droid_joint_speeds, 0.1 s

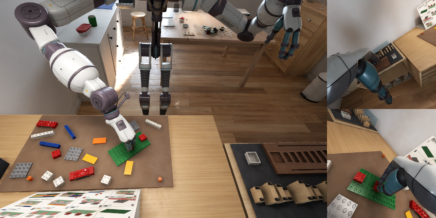R joints 92 46 -104 94 59 -33 31, 747 -153 56, 0 0 -100, 83 55 0, 0, tips 22 45 153, 25 68 155, 8 54 93. L joints 8 59 44 127 70 -100 14, 454 544 411, 0 0 -100, -100 0 0, 119, tips 21 13 152, 30 -130 154, 6 -130 154. Torso joints 532. Base. Camera 1140 -51 748, -66 9 -74, 6 100 6

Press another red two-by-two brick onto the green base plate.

[-0.03, -0.02, 0.00, -0.04, 0.00, 0.03, -0.02, 1.00, 0.000, 0.009, 0.001, 0.000, 0.000, 0.000, 0.000, 0.000, 0.000, 0.00, 0.01, -0.01, -0.01, 0.00, 0.01, 0.00, 0.00, 0.000, 0.000, 0.000, 0.000, 0.000, 0.000, 0.000, 0.000, 0.000, -0.001, 0.000, 0.000, 0.00]
